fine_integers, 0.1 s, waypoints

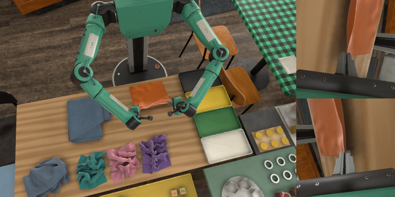R 569 -145 54, -60 26 -76, 79 0 -62, 3. L 569 73 52, -61 -26 -75, -78 1 63, 3. Base. Camera 1034 -239 1293, -39 13 -91, 25 97 3
56895,-14514,5441,-18239,-16611,3696,261,56885,7273,5181,18094,-16657,-3821,264,0,0,0

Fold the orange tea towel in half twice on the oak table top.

61890,-14539,3479,-18374,-16792,3448,323,61693,7283,3098,18255,-16811,-3712,324,0,-13,4
